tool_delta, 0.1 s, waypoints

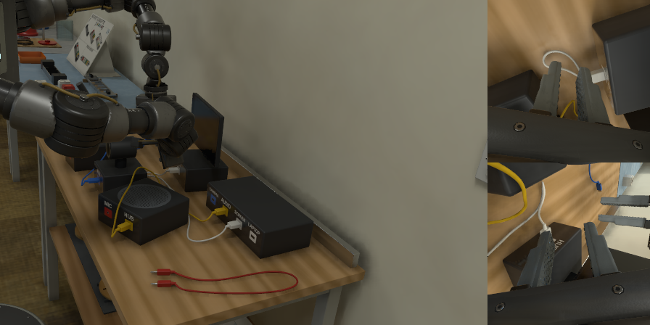R -167 503 1245, -28 51 81, -36 -84 40, 33. L -200 510 1386, 10 99 -7, 99 -11 -12, 18. Base. Camera 635, 4 38 92, 99 -12 0

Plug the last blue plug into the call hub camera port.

R495501505500500500500 L559482496503501520500 B500500500
